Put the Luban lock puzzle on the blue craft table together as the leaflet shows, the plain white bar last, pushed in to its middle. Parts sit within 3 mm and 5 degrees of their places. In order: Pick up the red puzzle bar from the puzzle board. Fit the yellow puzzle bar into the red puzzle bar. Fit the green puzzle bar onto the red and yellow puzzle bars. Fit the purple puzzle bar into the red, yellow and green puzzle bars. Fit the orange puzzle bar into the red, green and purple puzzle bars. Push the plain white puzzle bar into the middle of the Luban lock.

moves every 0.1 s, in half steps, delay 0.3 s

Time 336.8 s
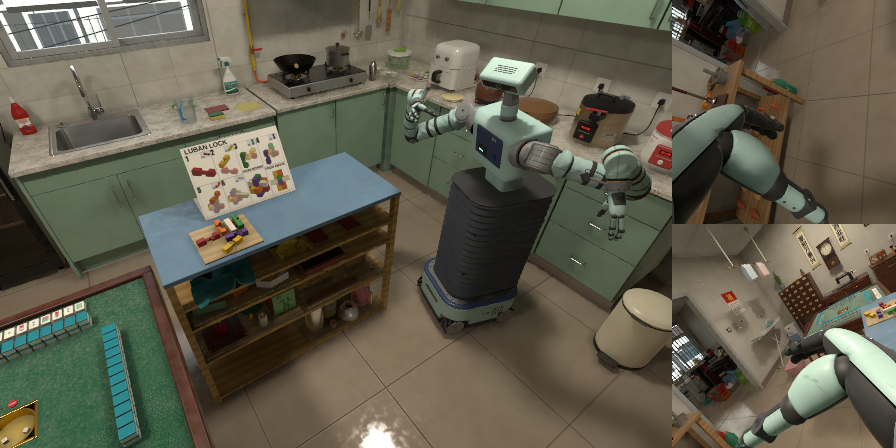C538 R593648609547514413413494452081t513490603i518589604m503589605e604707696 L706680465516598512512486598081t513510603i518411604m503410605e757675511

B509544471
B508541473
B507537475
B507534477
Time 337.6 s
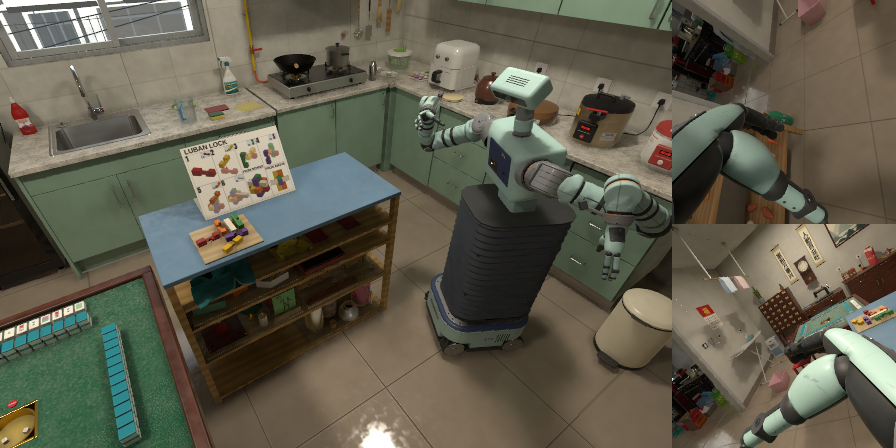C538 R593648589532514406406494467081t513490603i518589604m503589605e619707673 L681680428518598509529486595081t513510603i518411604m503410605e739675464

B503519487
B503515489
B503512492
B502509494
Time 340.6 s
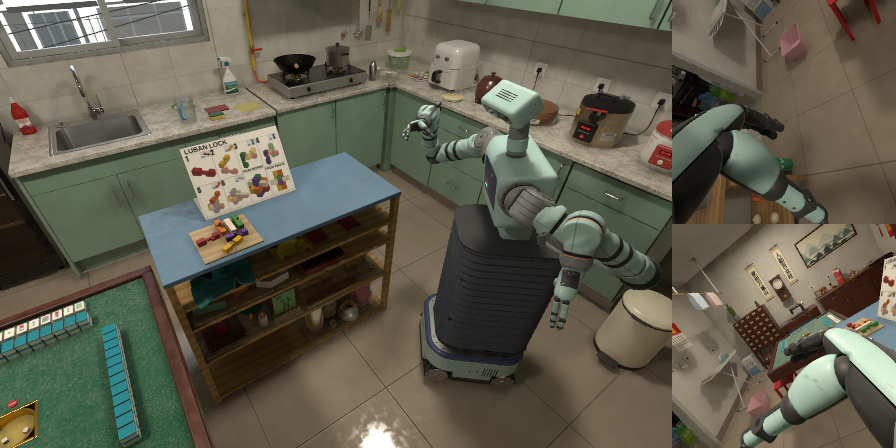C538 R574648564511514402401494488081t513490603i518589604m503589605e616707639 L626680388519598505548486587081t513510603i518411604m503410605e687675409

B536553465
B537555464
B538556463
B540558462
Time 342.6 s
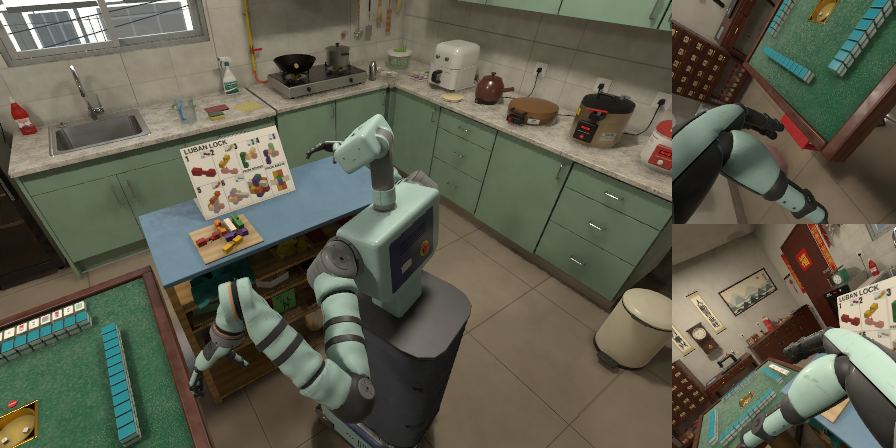C538 R482648526456514411410494544081t513490603i518589604m503589605e558707566 L429680351519598494587486547081t513510603i518411604m503410605e491675335

B529543471
B527541473
B525538476
B523535477
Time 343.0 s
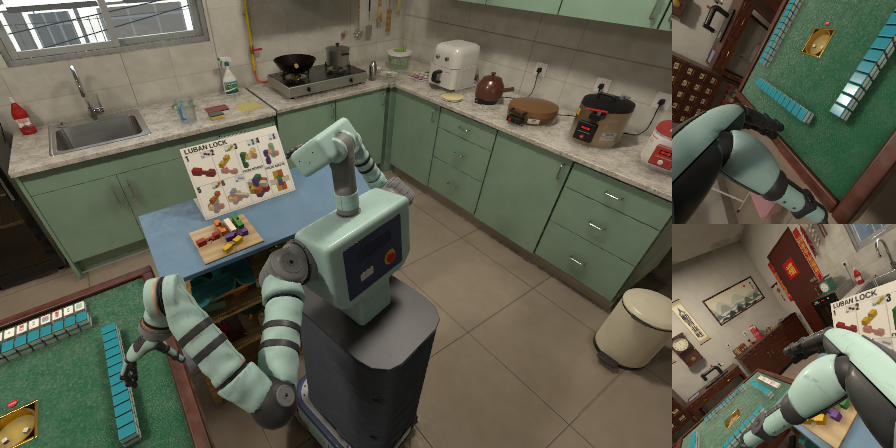C538 R465648525447514416415494552081t513490603i518589604m503589605e545707558 L396680356518598492592486538081t513510603i518411604m503410605e457675334

B521531479
B518527482
B516524485
B513521487
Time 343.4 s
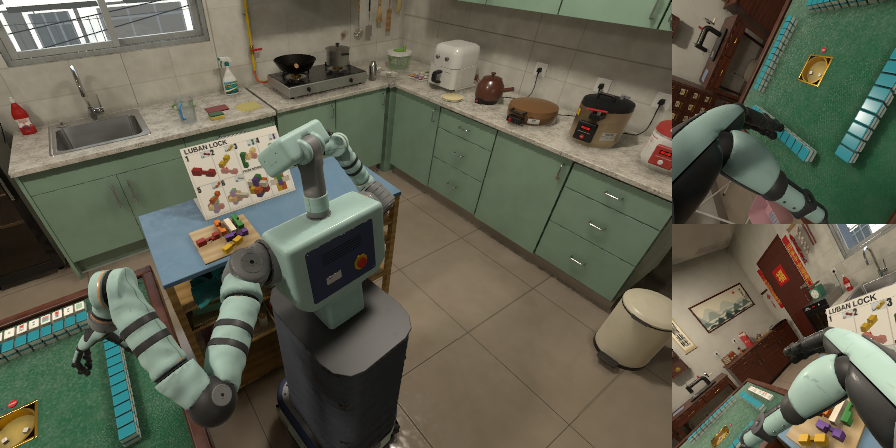C538 R452648526441514420419494559081t513490603i518589604m503589605e535707553 L370680362518598491594486531081t513510603i518411604m503410605e431675336

B511517489
B508512492
B505508495
B503504497
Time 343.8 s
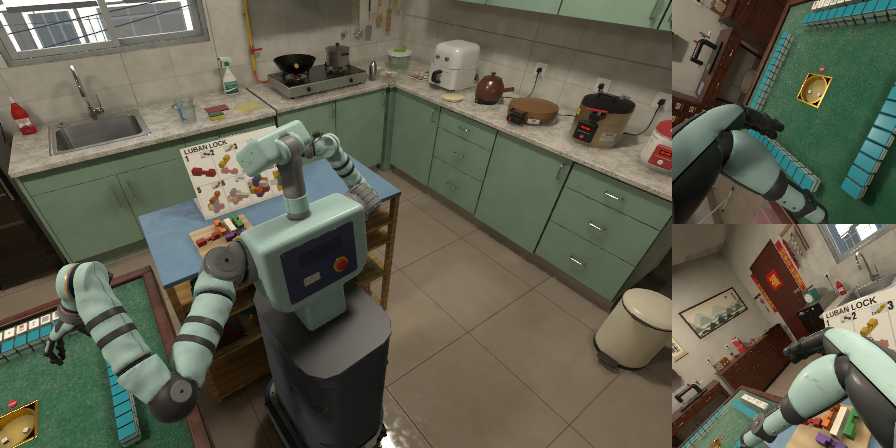C538 R444648527438514423422494562081t513490603i518589604m503589605e528707550 L355680367517598490595486527081t513510603i518411604m503410605e416675337

hold
hold
hold
hold
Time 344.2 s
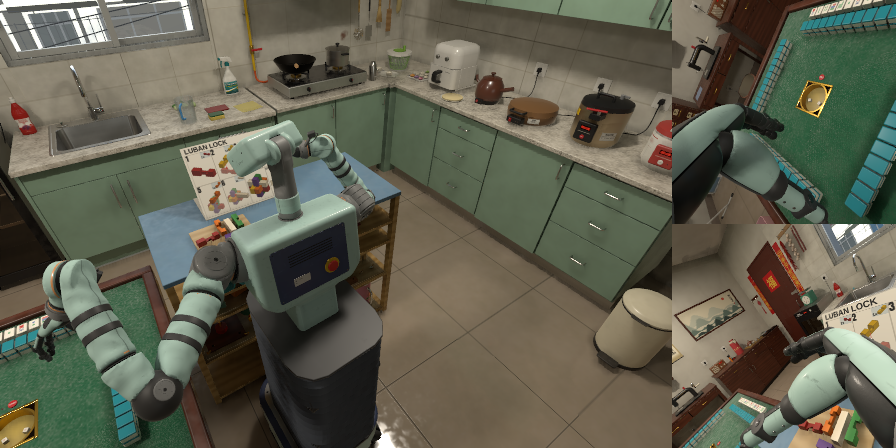C538 R442648527437514424423494563081t513490603i518589604m503589605e527707549 L350680368517598490596486525081t513510603i518411604m503410605e412675338

hold
R501496496497498500500
R499490489492494501500e496498502
R495484478482486500500e492492506
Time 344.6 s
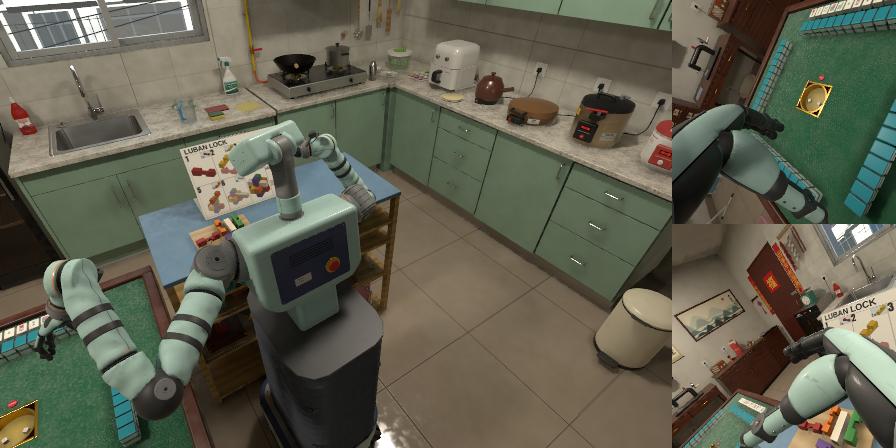C538 R442648527437514424423494563081t513490603i518589604m503589605e527707549 L350680368517598490596486525081t513510603i518411604m503410605e412675338

R493476468470480498500e488490508
R491468458459472496500e481488510
R491462453447466494500e477486512
R489456451435460490500e474482515
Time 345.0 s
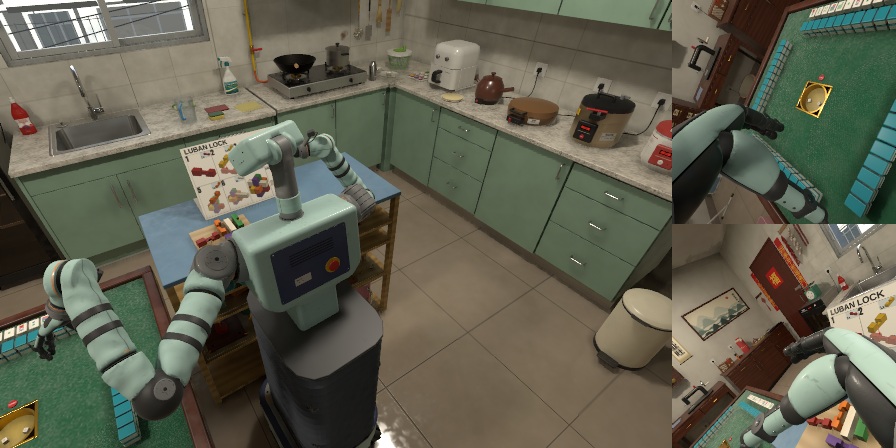C538 R441645524443506418418500558081t513490603i518589604m503589605e525705550 L351680368517598490596486525081t513510603i518411604m503410605e412675338

R486448454426456482500e470478517
R483444459417452471500e466474516
R476442466407448461500e464470514
R464444477398446450500e461466514
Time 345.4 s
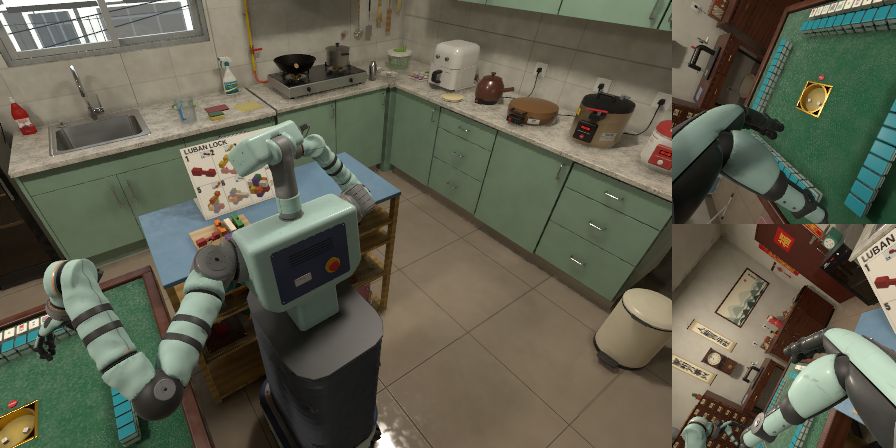C538 R439636513466471411407526527081t513490603i518589604m503590605e519701554 L350680368517598490596486525081t513510603i518411604m503410605e412675338

R448452490393444438500e460464516
R431466501388446425500e459460515
R409484512384448414500e458456512
R386502523378454406500e451454508
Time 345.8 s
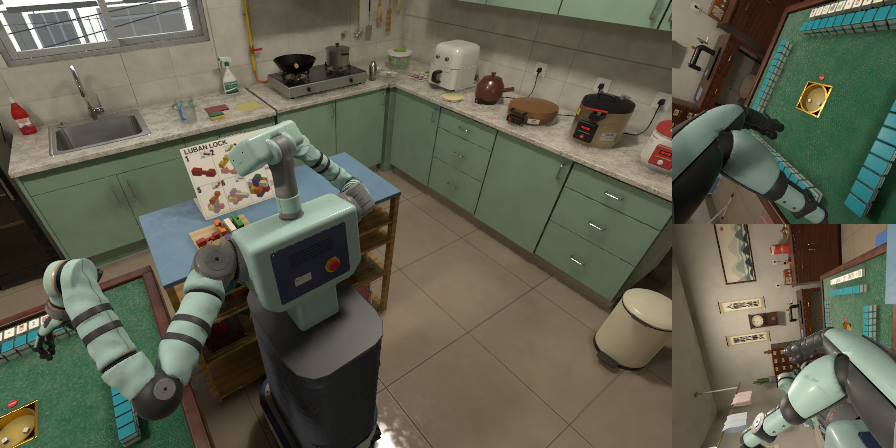C538 R432622508478422441423551461081t513490603i518589604m503590605e510694557 L351680368517598490596486525081t513510603i518411604m503410605e412675338

R365516535367462403500
R351530539359470406500
R349544529358480411500
R355564510363488415500e403466469
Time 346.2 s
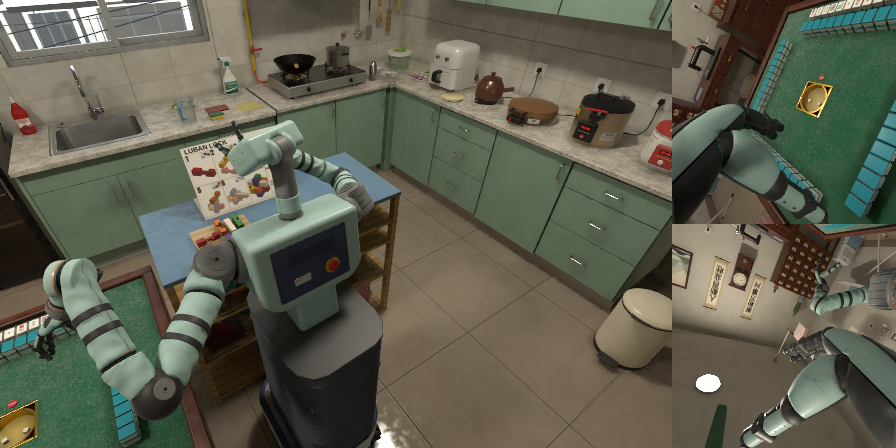C538 R407620514434425503477516404081t513490603i518589604m503590605e498685559 L350680368517598490596486525081t513510603i518411604m503410605e412675338

R367586487367498416500e402464461
R385606468375510415500e404460452
R410622455390522417500e409456446
R436628448407536418500e417454440
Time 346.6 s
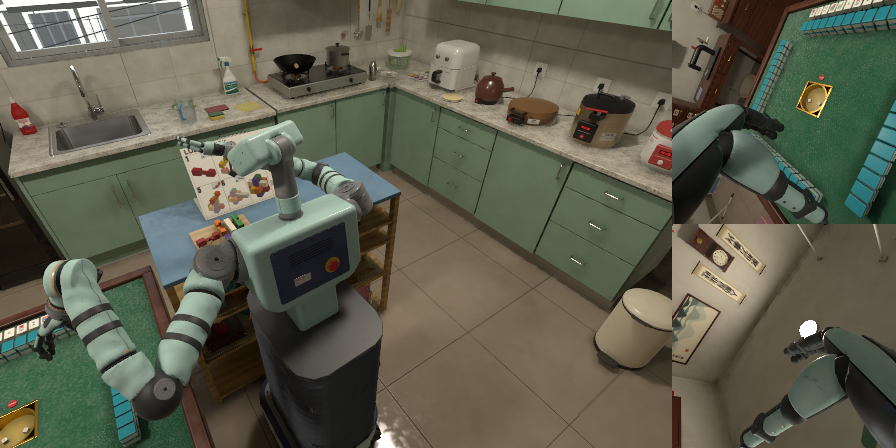C538 R373635520405506531473433431081t513490603i518589604m503590605e476678552 L350680368517598490596486525081t513510603i518411604m503410605e412675338

R466626450426546421500e426452439
R494612458446550428500e437448441
R516596472465554433500e449452443
R530576483480554441500e459456444
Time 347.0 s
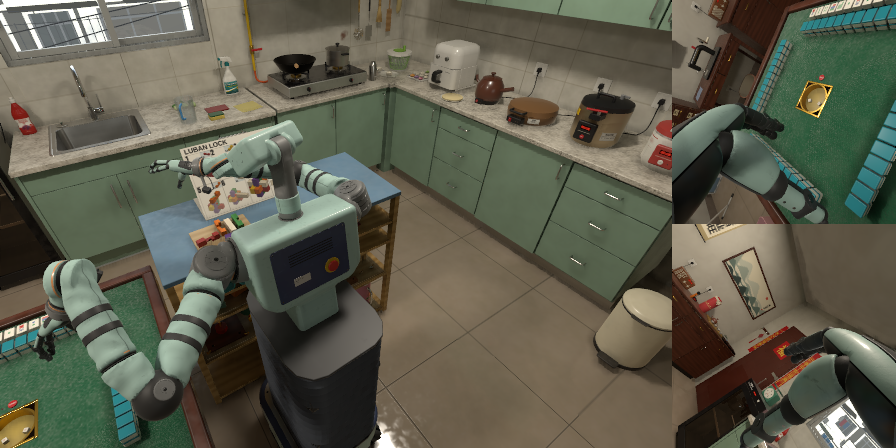C538 R355666510438577512422437501081t513490603i518589604m503590605e459669540 L350680368517598490596486525081t513510603i518411604m503410605e412675338

R539558491491550453500e463460450
R539540497500546460500e471464454
R536526501503540469500e474470457
R531514503505534475500
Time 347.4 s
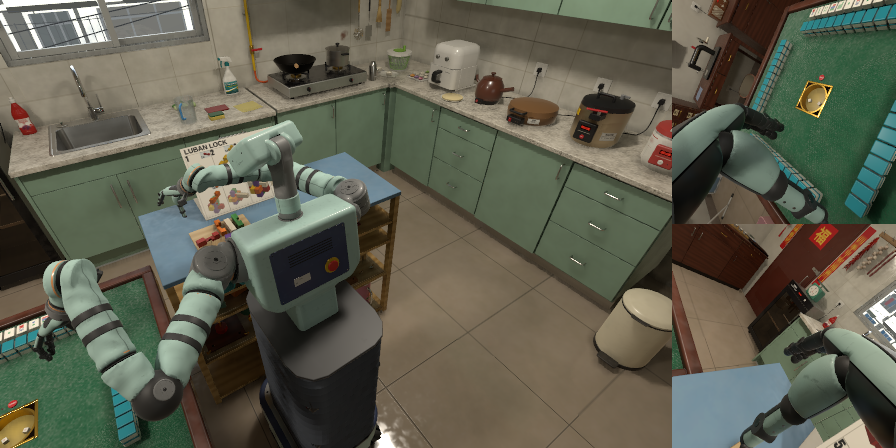C538 R360687504483598506413483546081t513490603i518589604m503590605e450660530 L350680368517598490596486525081t513510603i518411604m503410605e412675338

R527506502507528482500
R521502503508520488500
R514498502505512491500
hold
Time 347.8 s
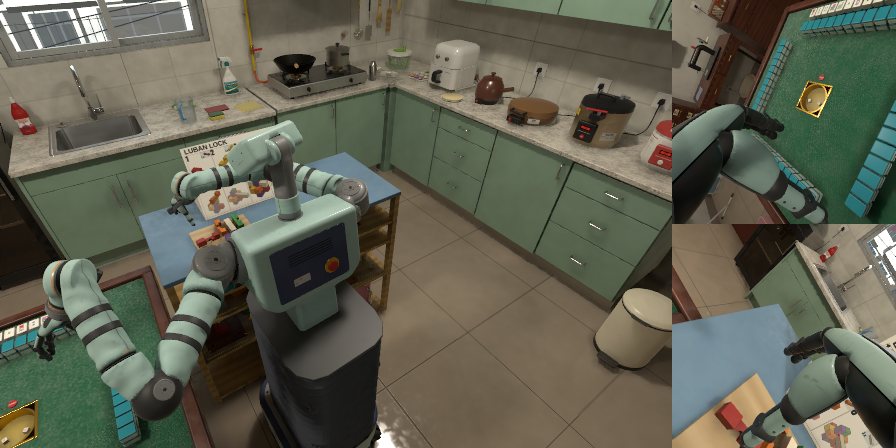C538 R367693505507599509428499570081t513490603i518589604m503590605e446654522 L350680368517598490596486525081t513510603i518411604m503410605e412675338

hold
hold
hold
hold
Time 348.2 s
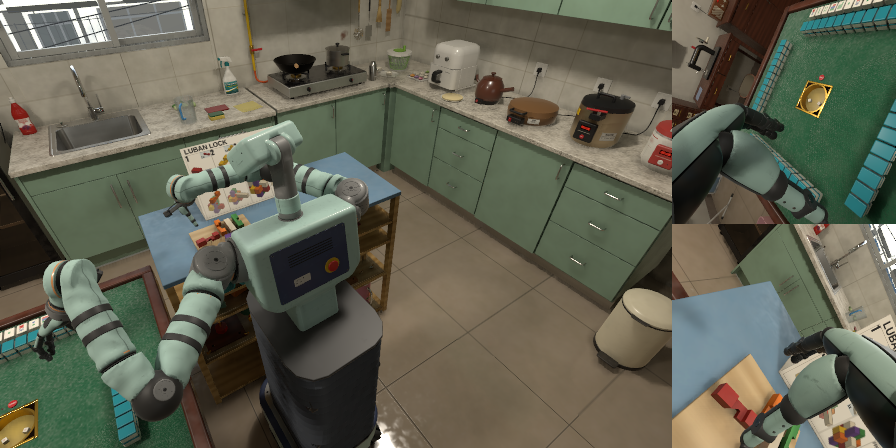C538 R370694505513598511434500575081t513490603i518589604m503590605e445653520 L350680368517598490596486525081t513510603i518411604m503410605e412675338

R506494500
hold
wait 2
R504500498500500503500t500505501i500495501m500495500 L502504523508506499500t500495501i500505501m500505500
R504502498502500507500t500510501i500490501m500489500 L501512548515516497500t500490501i500510501m500511500
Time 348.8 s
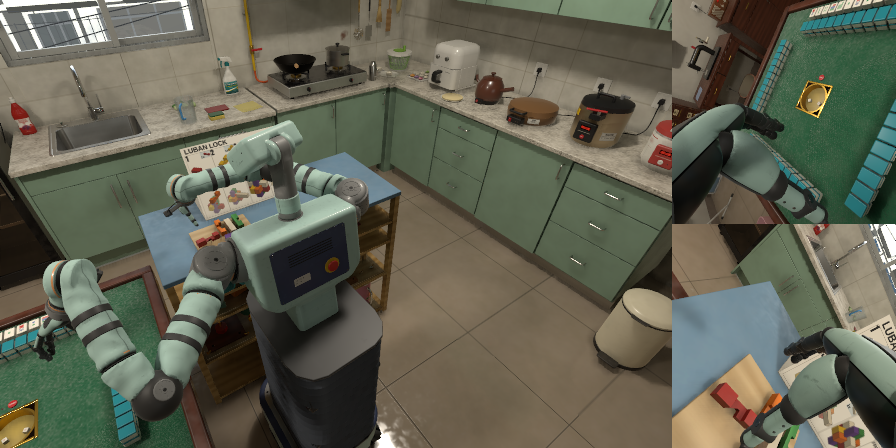C538 R370693505513598511434500575081t513490603i518589604m503590605e445653521 L350680368517598490596486525081t513510603i518411604m503410605e412675338

R506506500501498511500t500511501i500488501m500488500 L499520575525524495500t500489501i500512501m500512500e460536513
R507510498500498513500t500512500i500488500m500488500 L498524598532530493500t500488500i500512500m500512500
R508512497501498511500t500511500i500489500m500488500 L499522609533534492500t500489500i500511500m500512500
R508512497501498511500t500511500i500489500m500488500 L498518611533534489500t500489500i500511500m500512500e442528522
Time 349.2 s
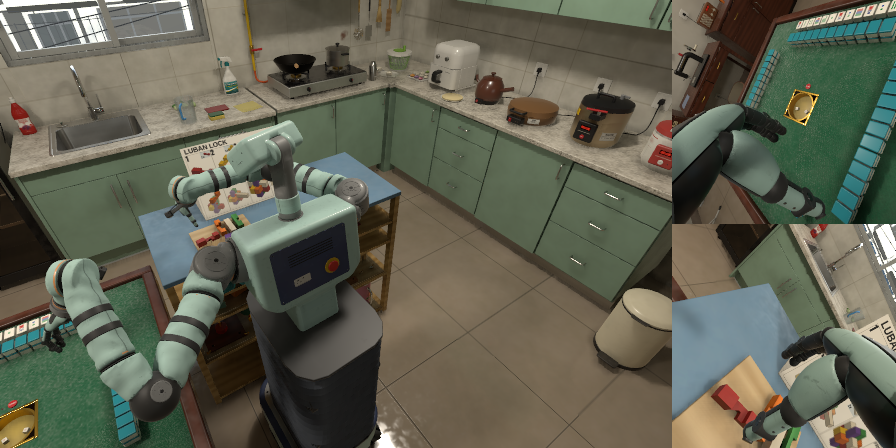C538 R370694505508599512433497574069t513499605i518579606m504580605e446654523 L350683378519598499597482513068t513501605i518421606m503420605e408679339

R510512495501498511500t500505500i500498500m500498500 L500514611533536486500t500495500i500502500m500502500
R511512491499498510500t501516498i500491499m500495499 L503510613530536486500t501484498i500509499m500505499
R511510491501498508500t500503500i500497500m500497500 L503502613529538485500t500497500i500503500m500503500e420526545
R512512492500498506500t500507499i500493499m500495499 L505500615527538484500t500493499i500507499m500505499e416528555
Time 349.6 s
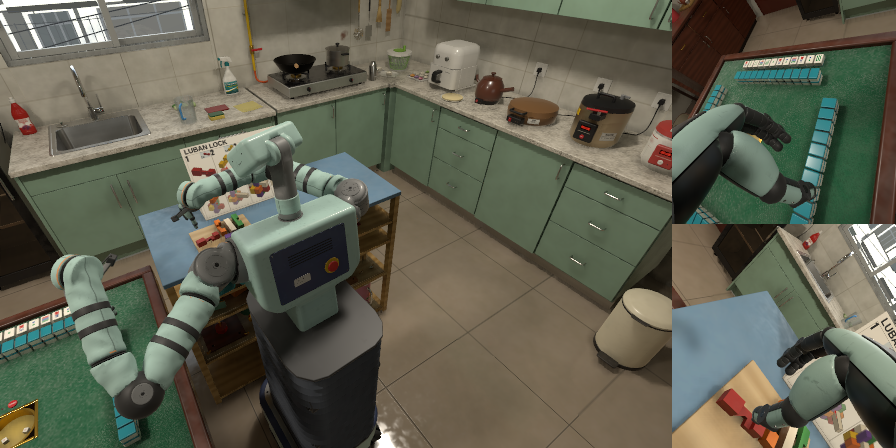C538 R371698504499599513433490573044t513510605i518567606m504568605e448657527 L350688403529594516595473482044t513490605i518433606m503432605e395685344

R512512489500498506500t499496500i500501500m500499500 L508496614524538484500t499504500i500499500m500501500
R511514491500500506500i500502500 L511492614523540485500i500498500
R511516493 L512488615523542485500
R509514492499500502500 L515482618520542486500e420502579
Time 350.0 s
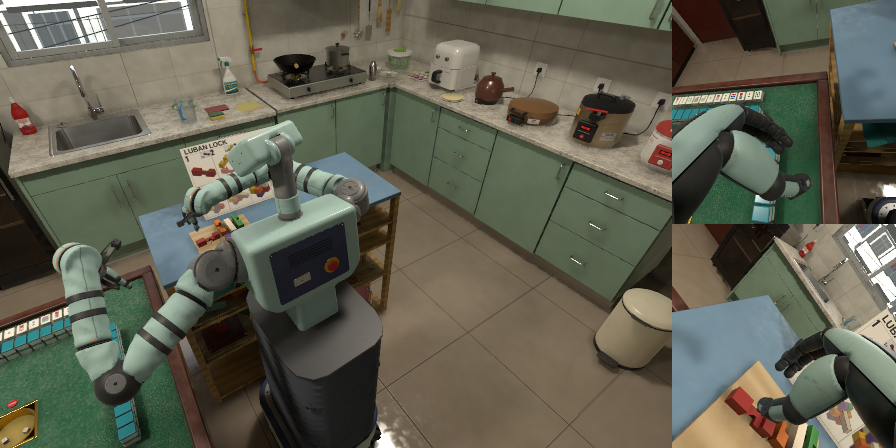C538 R372701502493599513432486572033t513517604i518562605m504564605e449658528 L351689429547586521581468451033t513483604i518438605m503436605e377688355

R509512492 L519478616519542487500
R508512494 L523474614518542489500
R507512495501500498500 L526470611516544490500e435476592
R505512497500502497500 L530468610518544491500e440486607
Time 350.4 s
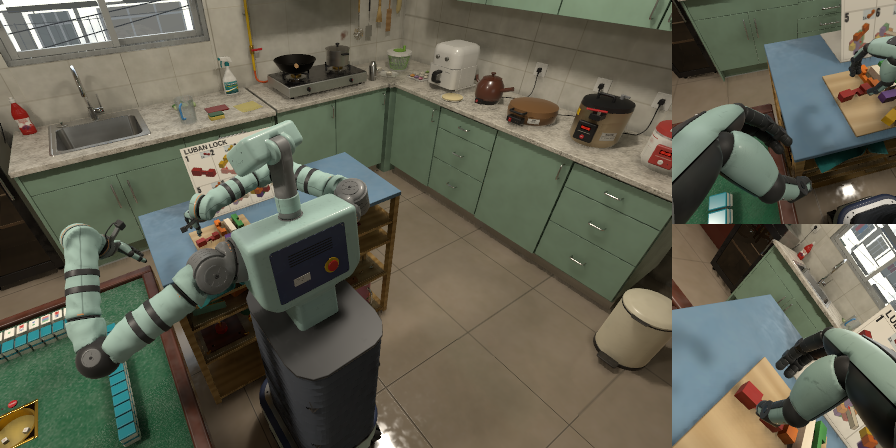C538 R374705501492599513433485572038t512514604i518564605m504565605e449660529 L354686454562577515557468424038t512486604i518436605m503435605e360686371

R504512498498502496500 L536466609516544493500e447498623
R502514501500502494500 L539462609515544495500e457504634
R499514504501502493500 L543458607517544496500e470504640
R496512507499502492500 L547456606518544497500e485502645
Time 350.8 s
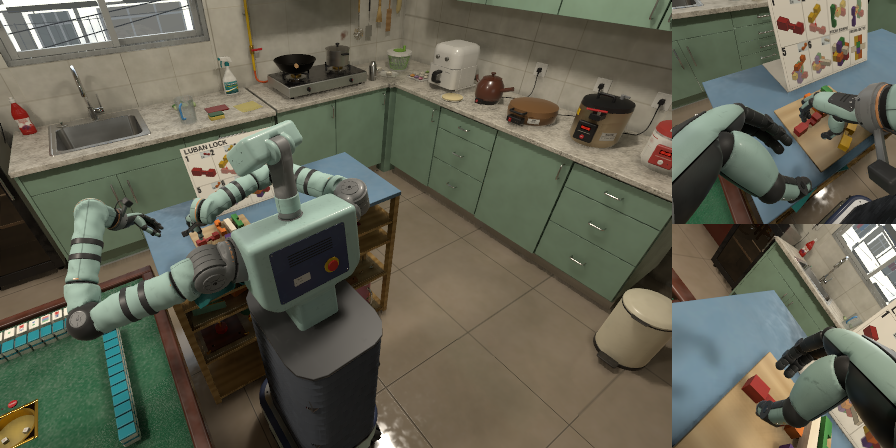C538 R374708500493599513433486573038t512514604i518565605m504565605e449661528 L360681475570572501529473408038t512486604i518436605m503435605e349682387

R494512510501502490500 L551454601518544500500e497496645
R491512513499502489500 L556452598519544503500e510488642
R487512518498502487500 L560450596520542504500e523480640
R486510522500502487500 L561452592520540504500
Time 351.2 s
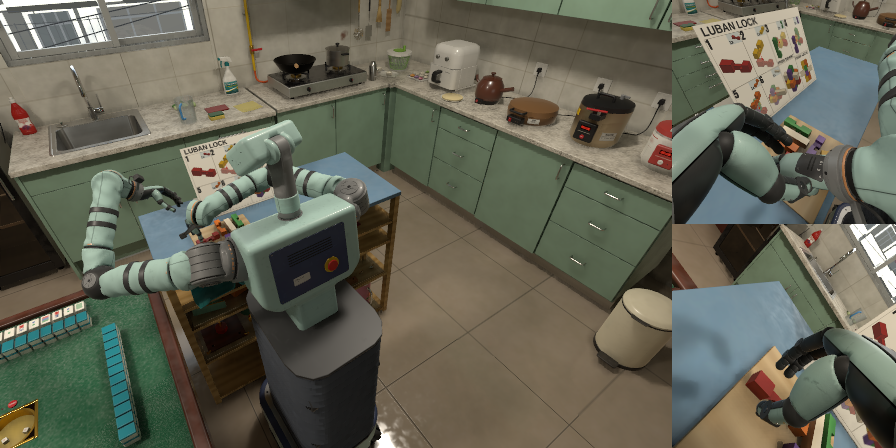C538 R373712502501599513433491574038t512514604i518565605m504565605e447663526 L369671500569571483491484402038t512486604i518436605m503435605e342680425

R487508518501502490500 L553460574519534503500
R490504515501502493500e491496482 L539470549516524503500
R495500506 L522482524509512502500
R500498500500500500500
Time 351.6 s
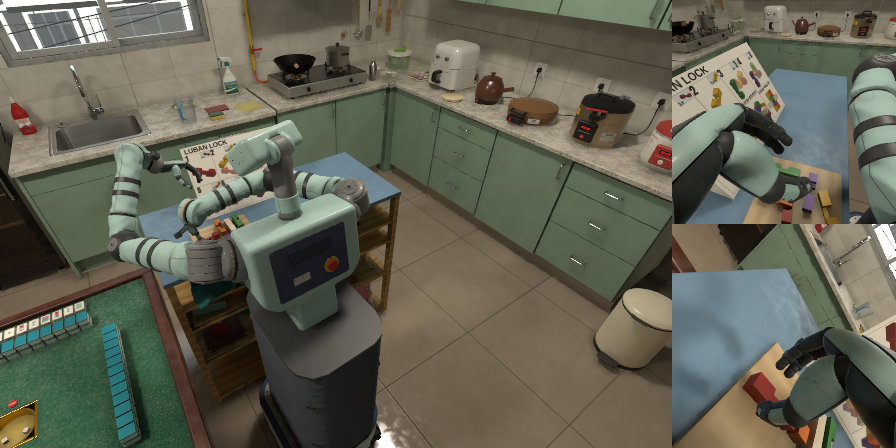C538 R370715507511599512434499575038t512514604i518565605m504565605e445665522 L381662519560575472462497408038t512486604i518436605m503435605e348674452

L506496500
hold
hold
hold
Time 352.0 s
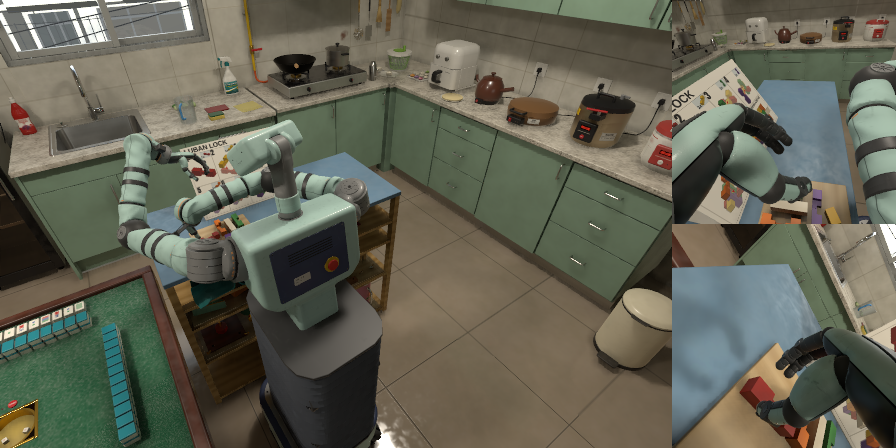C538 R369716507513598512435500576038t512514604i518565605m504565605e445665520 L383660522558576472457500410038t512486604i518436605m503435605e351672457

hold
R504496498 L504496498
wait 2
R503514503e498500496
R503530505e495500493
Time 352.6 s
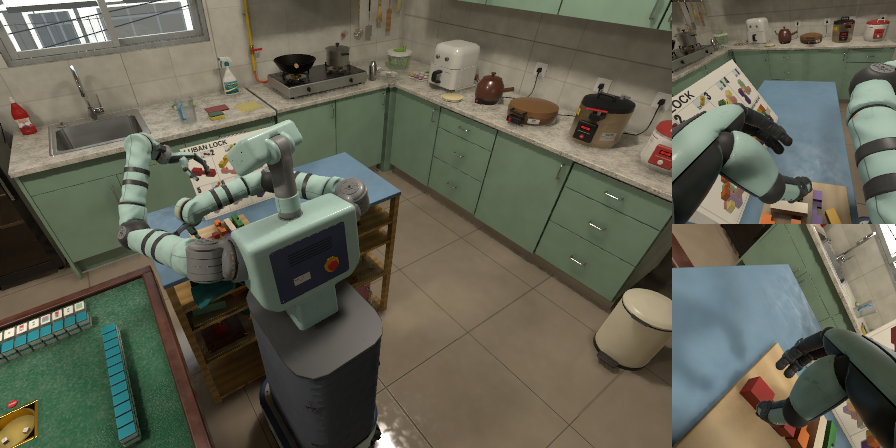C538 R369716507513598512435500576038t512514604i518565605m504565605e445664521 L383660522558576472457500410038t512486604i518436605m503435605e351672457

R502534504e495498493
R503530503498500499500e494502492
R504522501e497506495
R504512501e498506496
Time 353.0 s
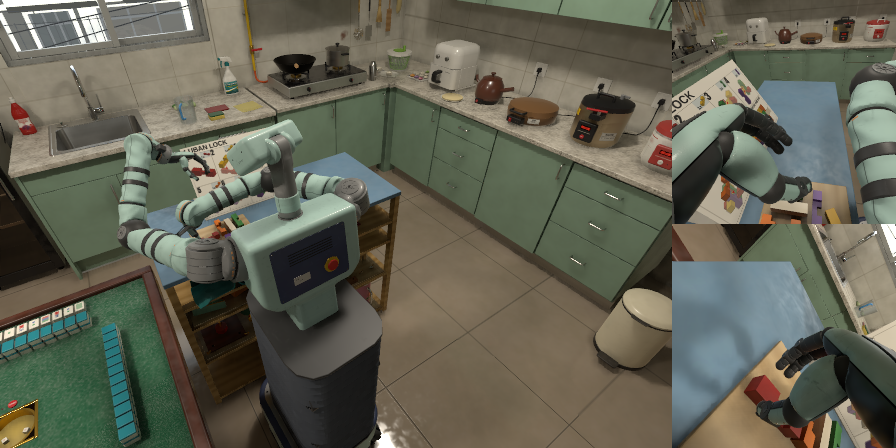C538 R369721508513598512435499576038t512514604i518565605m504565605e444664520 L383660522558576472457500410038t512486604i518436605m503435605e351672457

R506504500
hold
R503498500
hold
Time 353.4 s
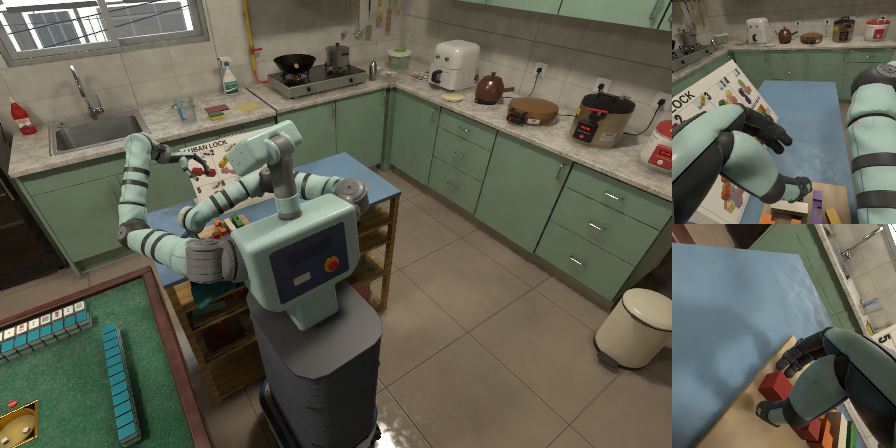C538 R369726509514598511435500576038t512514604i518565605m504565605e444664519 L383660522558576472457500410038t512486604i518436605m503435605e350672457

Rt500502500i500498500m500498500
Rt500505500i500495500m500496500
hold
Rt500504500i500495500m500496500
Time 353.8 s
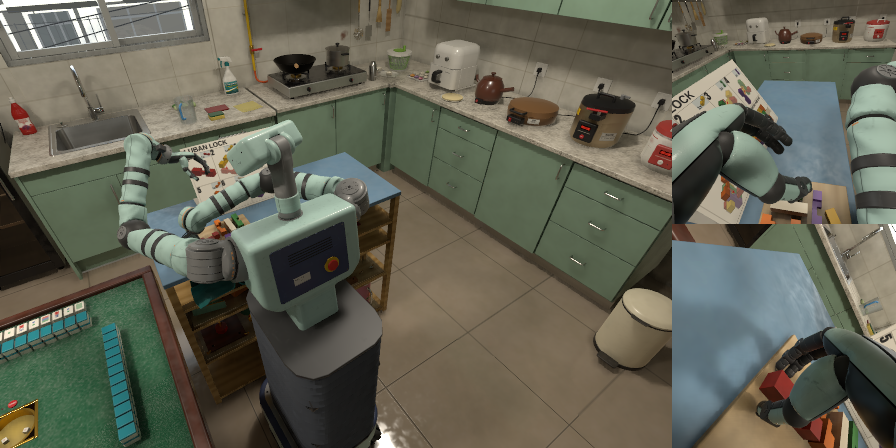C538 R369726509514598511435500576038t512514604i518565605m504565605e444664519 L383660522558576472457500410038t512486604i518436605m503435605e351672457

Rt500503500i500495500m500496500
Rt500503500i500495500m500496500
Rt500503500i500495500m500496500
Rt500503500i500495500m500496500
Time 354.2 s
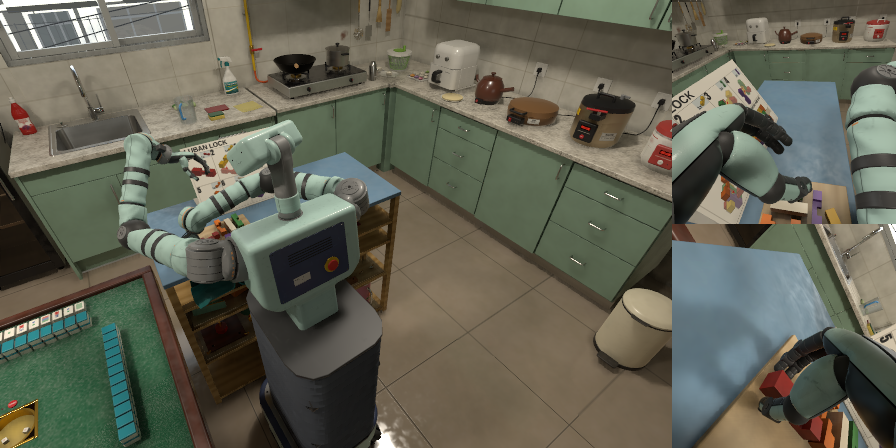C538 R369726509514598511435500576028t513519604i518559605m504560605e444664519 L383660522558576472457500410038t512486604i518436605m503435605e351672457

Rt500503500i500495500m500496500
Rt500499500i500499500m500496500
Rm500496500
Rt501507499i500494499m500499500
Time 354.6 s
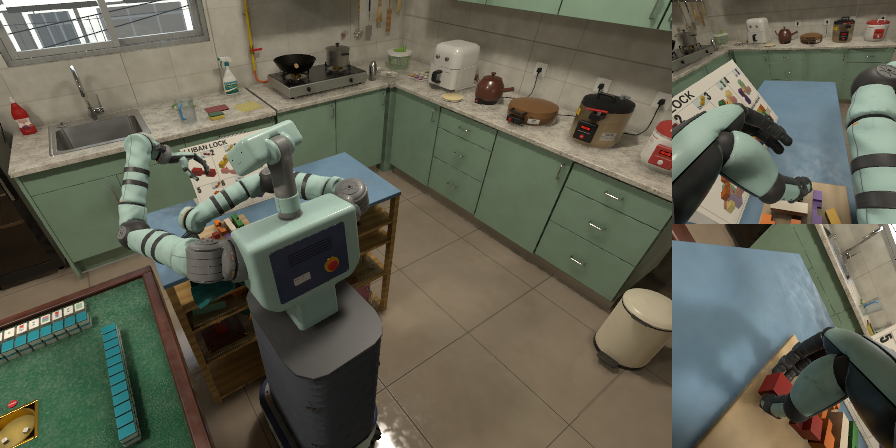C538 R369726509514598511435500576020t513521604i518553606m504555605e444664519 L383660522558576472457500410038t512486604i518436605m503435605e351672457

Rt502522494i499486495m500496498
Rt504533487i499479491m500492496
Rt504534484i499477489m500490495
Rt506533485
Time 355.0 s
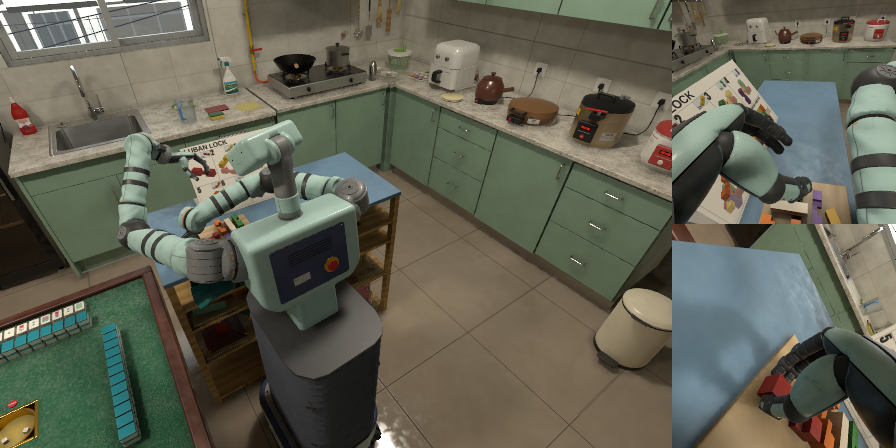C538 R369726509514598511435500576018t513521604i518551606m504553605e444664519 L383660522558576472457500410038t512486604i518436605m503435605e351672457

hold
hold
Rt504532485
Rt503532485
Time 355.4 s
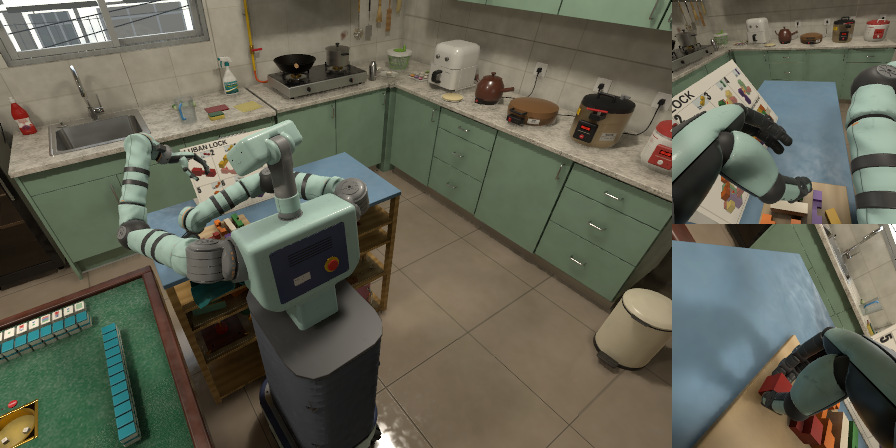C538 R369726509514598511435500576016t513524604i516551605m503552604e444664519 L383660522558576472457500410038t512486604i518436605m503435605e351672457

Rt502532485
hold
hold
hold
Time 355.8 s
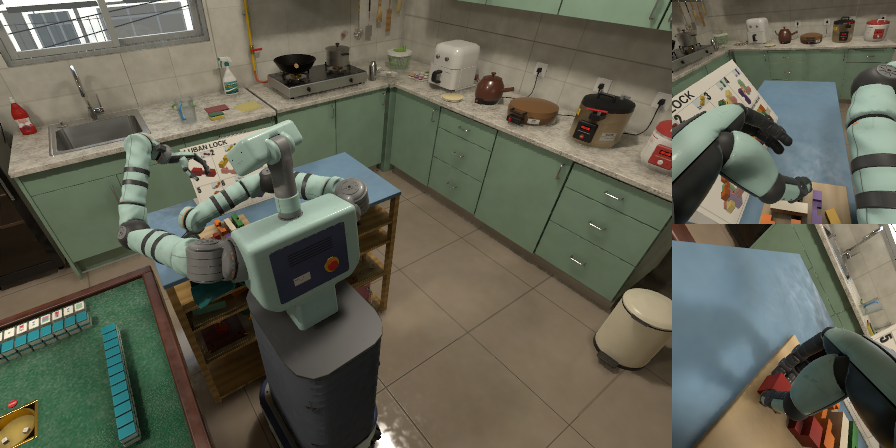C538 R369726509514598511435500576015t514524604i516551605m503552604e444664519 L383660522558576472457500410038t512486604i518436605m503435605e351672457

hold
R504484498
R506468500
R513454498502490501500 L504502498
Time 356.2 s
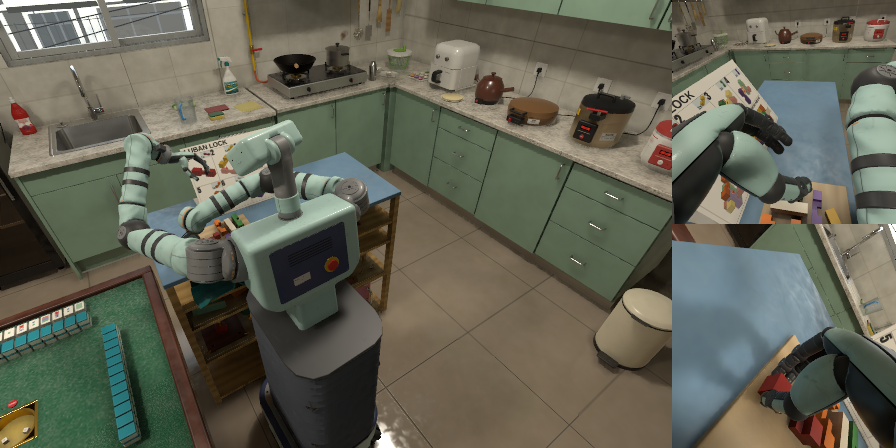C538 R369726509514598511435500576015t513524604i516551605m503552604e444664519 L383660522558576472457500410038t512486604i518436605m503435605e351672457

R522446495500478500500 L506506500
R535448493500464500500 L506512500
R542454494500452500500 L506516500
R544458495498448499500 L507518498
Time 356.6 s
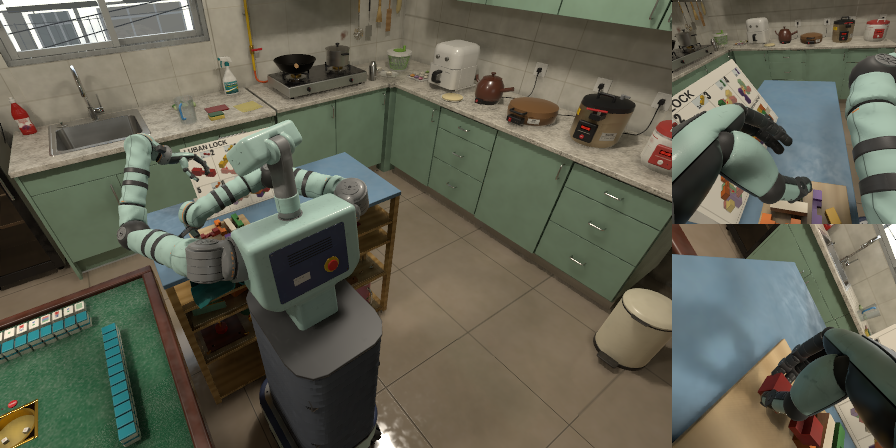C538 R370719508512598512430500572015t513524604i516551605m503552604e445661522 L383661522558576472457500410038t512486604i518436605m503435605e350673457

R544464495500448497500 L505518497
R542468497500446497500 L504518498
R541472498498446499500 L504518498
R541476501498448499500 L505518497
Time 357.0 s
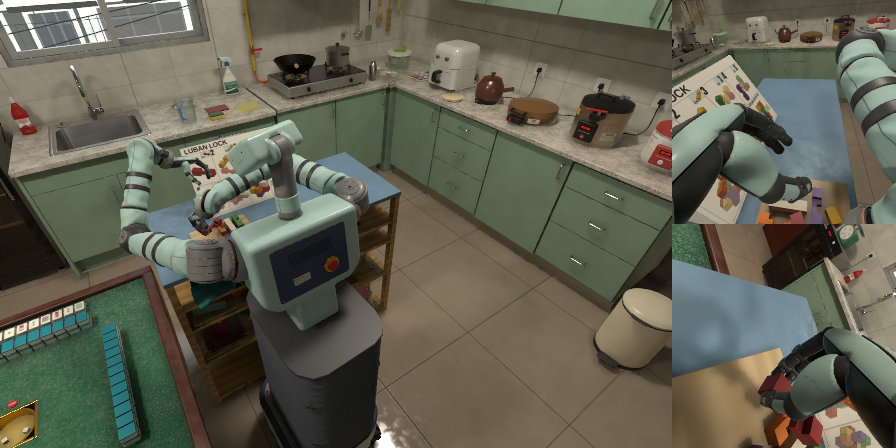C538 R380709507507598517408500539015t513524604i516551605m503552604e456655537 L384666522558576472457500410038t512486604i518436605m503435605e350677455

R543478502498448499500 L507518498
R541480501498446499500 L507518498
R540480502498446499500 L505518497e507522501
R539482504498448499500 L505518497
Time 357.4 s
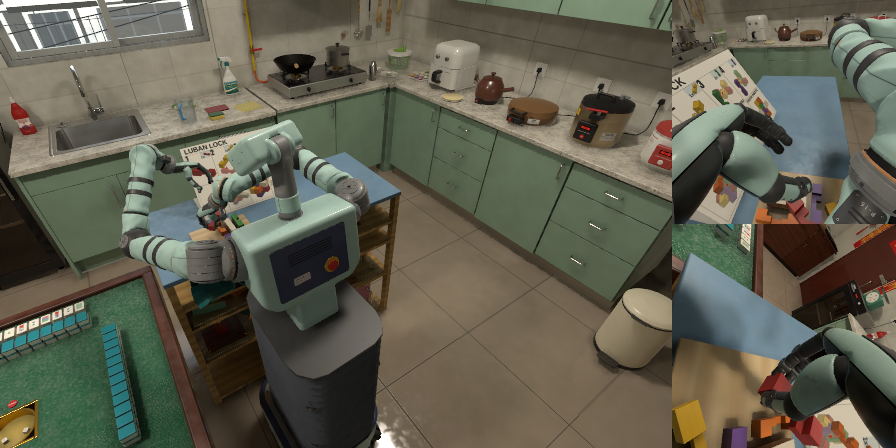C538 R388704507500598518400500499015t513524604i517551605m503552604e468657548 L385670522558576472457500410038t512486604i518436605m503435605e351680454

R539484504498448499500 L506518500
R539484504498446499500 L504518498
R537484503500446500500 L505518497
R537484503500448500500 L505520497
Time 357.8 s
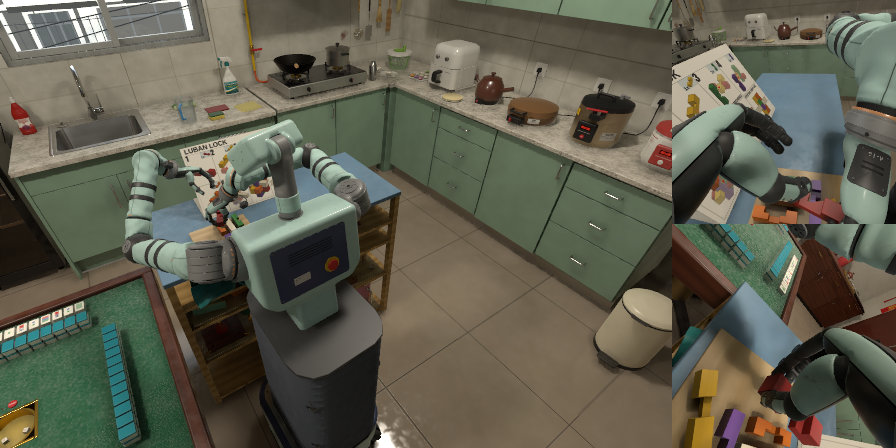C538 R396700508494598516408501460015t513524604i517551605m503552604e478661555 L385675521558576472457500410038t512486604i518436605m503435605e352684454

R537482503498448499500 L504518498502498501500
R537482503498446499500 L504518498
R536482501498448499500 L505520497500500500500
R528484501500458497500 L510522495
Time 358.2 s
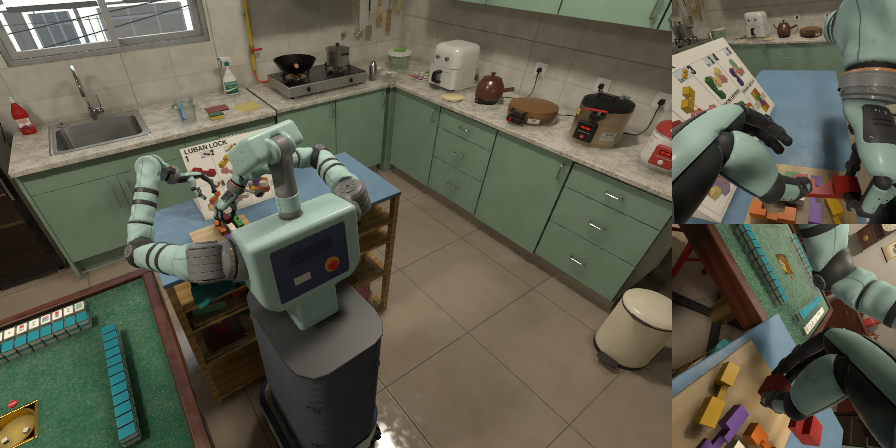C538 R404697508488598513431501428015t513524604i517551605m503552604e485664558 L386680521558577473458500409038t512486604i518436605m503435605e352688452

R520488501500470497500 L512522495
R511492499500484500500 L512514495
R506496500 L511508493
hold
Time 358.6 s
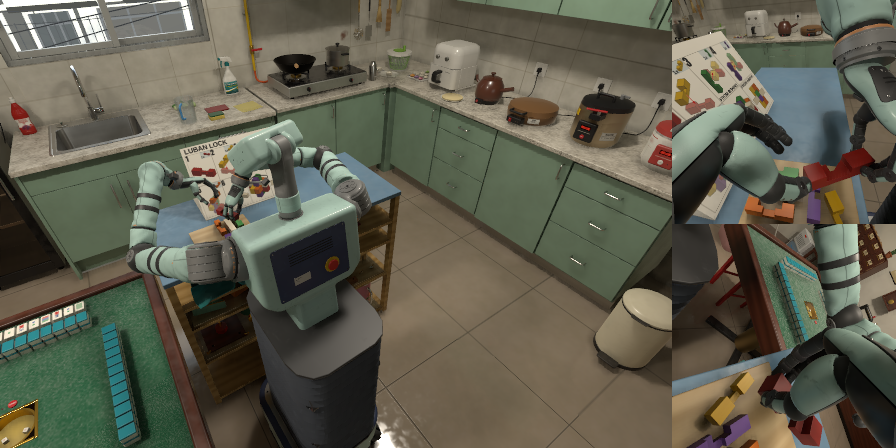C538 R409694509485599508457501410015t513524604i517551605m503552604e487665558 L387685520558577473458500409038t512486604i518436605m503435605e353692451

hold
L503498500
hold
hold
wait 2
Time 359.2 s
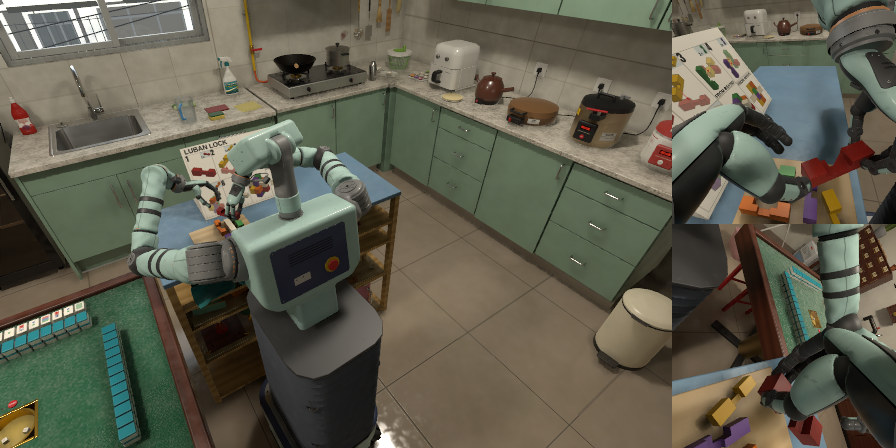C538 R410694509485599508459501409015t513524604i517551605m503552604e487665558 L388687520558577473458500409038t512486604i518436605m503435605e353693450

L500496497
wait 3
L511508493
L519518490501500498500
L522522490e514532496
